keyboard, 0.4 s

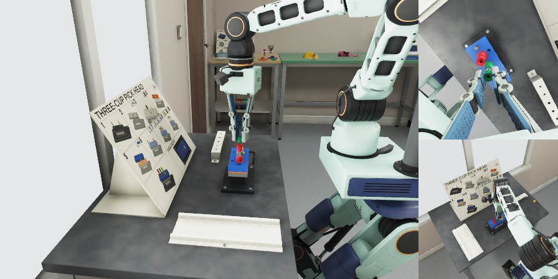R 79 315 810, 1 100 -1, -90 1 43, 14. Camera 1314, -1 38 93, 100 2 0

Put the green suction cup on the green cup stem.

> f9 x14
